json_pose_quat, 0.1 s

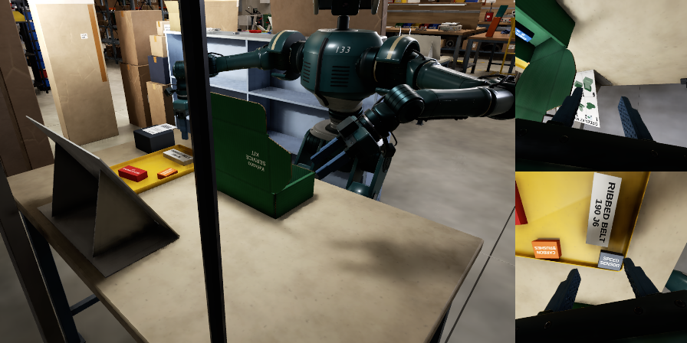R 459 -309 123, 0 0 -100, -92 -38 0, 65. L 550 273 207, 52 -56 -64, 71 70 -4, 55. Base. Camera 1152 644 527, -66 -61 -43, -68 74 -1
{"right": {"position": [0.459, -0.309, 0.123], "rotation": [0.003, -0.832, 0.555, 0.000], "gripper": 0.065}, "left": {"position": [0.550, 0.273, 0.207], "rotation": [0.382, 0.343, 0.839, -0.180], "gripper": 0.055}, "base": [0.000, 0.000, 0.000]}

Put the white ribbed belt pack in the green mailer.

{"right": {"position": [0.466, -0.358, 0.100], "rotation": [-0.001, -0.761, 0.649, -0.003], "gripper": 0.070}}
